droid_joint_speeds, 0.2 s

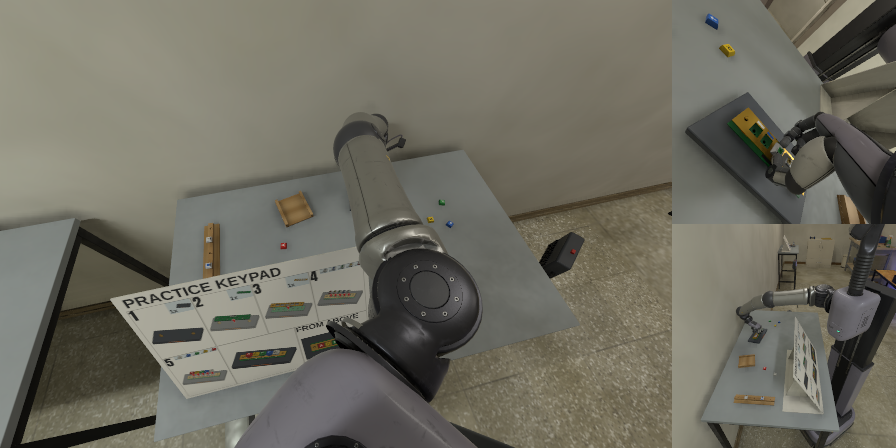R joints 86 36 -39 45 -140 90 -18, 317 -503 27, 0 0 -100, -67 74 0, 5, tips 15 25 91, 16 49 92, 6 37 58, -8 34 52. Torso joints 841. Base. Head -50 60. Camera 95 -53 678, 33 -38 -86, -76 -65 0

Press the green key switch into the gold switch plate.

[-0.05, 0.01, 0.02, -0.05, 0.01, 0.01, 0.01, 1.00, 0.000, 0.000, 0.000, 0.000, 0.000, 0.000, 0.000, 0.000, -0.009, 0.000, 0.000, -0.008, 0.000, 0.000, 0.000, 0.00, 0.00, 0.00]
